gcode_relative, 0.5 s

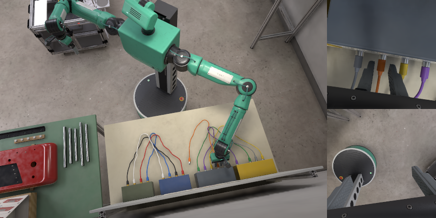R 347 -433 375, 0 0 -100, 0 -100 0, 110. L 432 757 77, 28 25 -92, 68 -74 1, 26. Base. Camera 728 568 1546, -28 -21 -94, -53 84 -3

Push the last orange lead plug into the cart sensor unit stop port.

T1 G91 G1 X-0.5 Y0.0 Z0.1
T2 G91 G1 X-5.2 Y-78.4 Z27.1 A1.4 B-1.2 C-4.6 S29.3
